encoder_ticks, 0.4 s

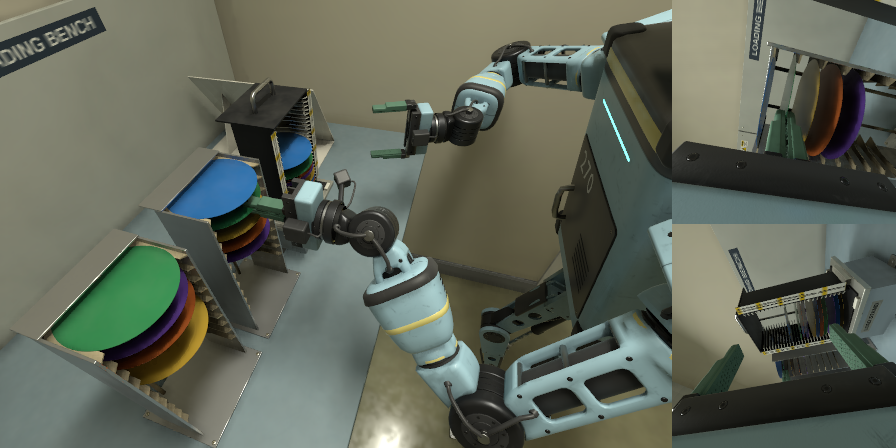R joints 75 55 -87 131 -27 -55 5, 505 -141 260, 93 37 0, 0 -1 -100, 110. L joints 45 20 -25 110 -13 -52 -53, 635 207 315, 100 -1 0, 0 0 -100, 1. Torso joints 500. Base. Camera 361 543 694, 24 -64 -73, -95 -31 -4
2903,2676,1057,3537,1739,1427,2106,110,2561,2271,1768,3300,1902,1455,1448,1,500,0,0,2048

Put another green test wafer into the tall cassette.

2903,2676,1057,3537,1739,1426,2106,110,2556,2273,1769,3314,1902,1447,1447,0,500,0,0,2048
